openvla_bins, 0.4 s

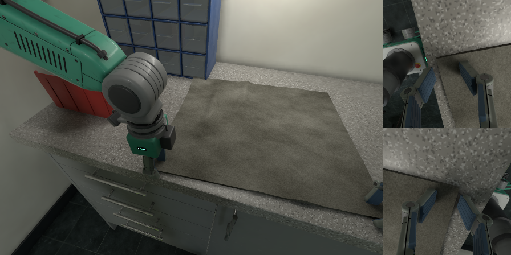R 358 159 360, 1 69 72, -24 70 -67, 34. L -78 87 435, 1 69 72, 23 -71 67, 37. Base. Head 14 44. Camera 539, 0 -72 -70

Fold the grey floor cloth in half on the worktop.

128 129 129 128 128 128 72 128 130 130 129 129 128 74 128 128 128 128 128
